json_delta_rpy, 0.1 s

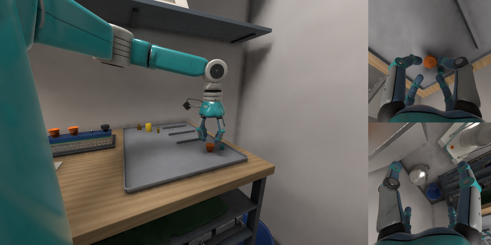R 448 -181 1043, 0 0 -100, 0 100 0, 126, tips 0 -73 123, 72 0 123, 0 72 123, -72 0 123. L 503 362 942, 1 0 -100, 19 98 0, 44, tips 0 29 123, 28 0 122, 0 -28 122, -28 0 123. Base. Head 50 15. Camera 137 71 1117, 62 74 -26, 77 -64 0

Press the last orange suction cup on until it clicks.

{"left": {"position": {"x": -0.3, "y": -0.4, "z": -7.1}, "grip": 0.30, "thumb": {"thumb_x": 0.0, "thumb_y": -4.4, "thumb_z": -0.2}, "index": {"index_x": -6.8, "index_y": 0.0, "index_z": -1.3}, "middle": {"middle_x": 0.0, "middle_y": 6.3, "middle_z": -1.6}, "ring": {"ring_x": 6.0, "ring_y": 0.0, "ring_z": -1.3}}}
